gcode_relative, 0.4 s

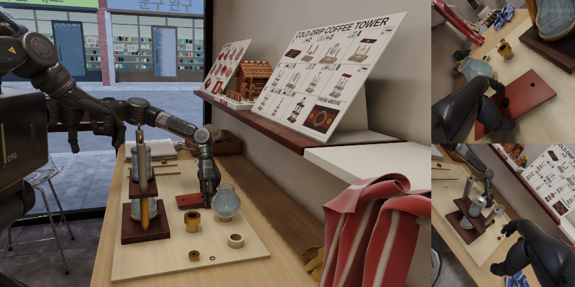R 362 -131 1092, 0 0 -100, 82 57 0, 73, tips 15 3 124, 24 91 125, 6 91 125, -10 41 65, -22 39 59. L 601 215 798, 0 0 -100, -27 96 0, 76, tips 15 -5 125, 23 -97 127, 6 -94 125, -10 -41 57, -22 -42 52. Base. Camera 642 -770 1281, 0 96 -27, 100 1 2

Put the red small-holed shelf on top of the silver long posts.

T1 G91 G1 X-0.4 Y0.1 Z0.2 A0.0 B0.0 C0.0 S72.8
T2 G91 G1 X-1.2 Y-0.7 Z71.0 A0.0 B0.0 C0.0 S60.8
T2 M100 (little) -0.4 -0.7 -1.2
